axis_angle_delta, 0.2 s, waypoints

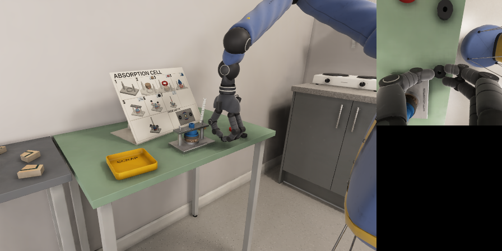R 592 -61 27, 0 0 -100, -99 15 0, 17, tips 0 -22 160, 15 19 160, -15 17 160. Base. Camera 169 646 359, 62 -71 -33, -75 -66 1

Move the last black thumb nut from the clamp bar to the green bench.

position: 0.0 -0.1 -1.3; rotation: 0.15 -0.02 -0.99 1.1; gripper: 0.3; thumb: 0.0 0.6 -0.3; index: 0.0 -0.6 -0.3; middle: 0.0 -0.6 -0.2
base: 0.0 0.0 0.0
